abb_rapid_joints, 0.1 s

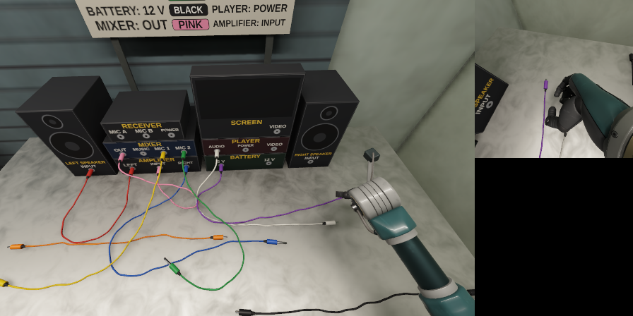R joints -5 44 0 121 -165 90 -55, 467 -360 84, 55 23 -81, -3 -95 -30, 13, tips 17 27 106, 17 66 108, 7 44 74, -10 40 66, -22 39 59. Torso joints 712. Base. Camera 130 -9 652, 67 -3 -74, -5 -100 0
MoveAbsJ [-5.3,44.4,-0.2,120.9,-164.8,90.2,-55.2], vmax, fine, tool0;
g_MoveTo 13.1;
Set_thumb [16.7,27.0,106.0];
Set_index [17.4,66.5,107.8];
Set_middle [6.6,43.7,73.8];
Set_ring [-9.8,40.0,65.8];
Set_little [-21.6,39.3,59.4];
Set_torso [712.0];
Set_base [0.0,0.0,0.0];

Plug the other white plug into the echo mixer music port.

MoveAbsJ [1.3,49.7,-12.8,122.3,-164.4,100.2,-33.3], vmax, fine, tool0;
Set_middle [6.6,43.7,73.9];
Set_ring [-9.9,39.9,65.8];
Set_little [-21.4,39.3,59.5];
Set_torso [710.9];
Set_base [0.1,-0.1,0.0];
